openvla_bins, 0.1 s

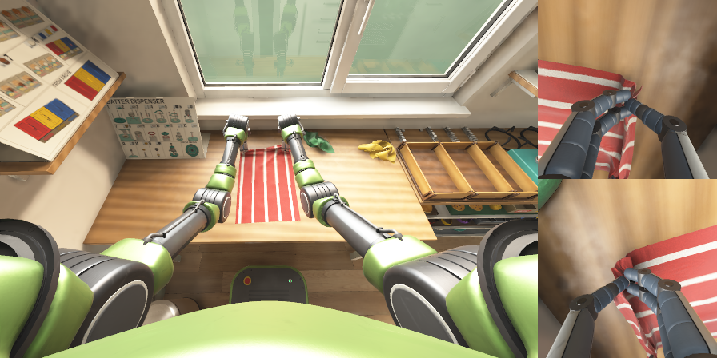R 89 -167 953, 0 54 84, -15 84 -53, 0, tips 0 -6 145, 12 4 146, -12 5 147. L -129 -159 948, 1 54 84, -10 -84 54, 0, tips 0 5 143, 12 -4 144, -12 2 144. Base. Head 0 58. Camera 1549, 0 -53 -85

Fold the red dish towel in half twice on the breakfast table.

128 128 127 128 128 128 0 128 128 128 128 128 128 128 128 128 128 128 127 128 128 128 0 128 128 128 128 128 128 128 128 128 128 128 128 128 128
